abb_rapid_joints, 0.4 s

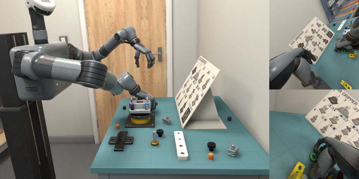R joints 80 35 -97 107 36 -64 95, 535 81 5, 1 0 -100, 97 25 1, 23, tips 17 19 107, 26 74 109, 6 44 75, -13 40 67. L joints 17 71 5 128 78 -82 17, 515 291 221, 0 0 -100, -91 43 0, 60, tips 17 -8 124, 27 -84 125, 6 -85 125, -16 -85 121. Torso joints 628. Base. Camera 595 -1046 467, -10 95 -28, 99 9 -6
T_ROB_R: MoveAbsJ [79.9,34.5,-96.8,107.5,35.9,-63.9,94.9], vmax, fine, tool0;
T_ROB_R: g_MoveTo 23.5;
T_ROB_R: Set_thumb [17.2,18.8,107.5];
T_ROB_R: Set_index [26.4,73.6,108.8];
T_ROB_R: Set_middle [5.6,43.9,75.2];
T_ROB_R: Set_ring [-13.1,40.2,67.2];
T_ROB_L: MoveAbsJ [16.6,71.5,5.4,127.6,77.8,-82.1,17.0], vmax, fine, tool0;
T_ROB_L: g_MoveTo 59.5;
T_ROB_L: Set_thumb [16.9,-8.5,124.1];
T_ROB_L: Set_index [27.0,-84.4,124.8];
T_ROB_L: Set_middle [5.6,-84.6,124.9];
T_ROB_L: Set_ring [-16.0,-84.7,120.9];
Set_torso [627.9];
Set_base [0.0,0.0,0.0];

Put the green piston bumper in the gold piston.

T_ROB_R: MoveAbsJ [79.4,34.2,-97.1,106.9,35.4,-63.6,95.0], vmax, fine, tool0;
T_ROB_R: g_MoveTo 20.6;
T_ROB_R: Set_thumb [17.2,21.8,107.5];
T_ROB_R: Set_index [26.4,70.6,108.8];
T_ROB_R: Set_middle [5.6,44.0,75.3];
T_ROB_R: Set_ring [-13.1,40.2,67.3];
T_ROB_L: g_MoveTo 59.1;
T_ROB_L: Set_thumb [16.8,-8.8,124.1];
T_ROB_L: Set_index [27.5,-85.2,124.8];
T_ROB_L: Set_middle [5.6,-85.3,124.9];
T_ROB_L: Set_ring [-16.5,-85.1,120.9];
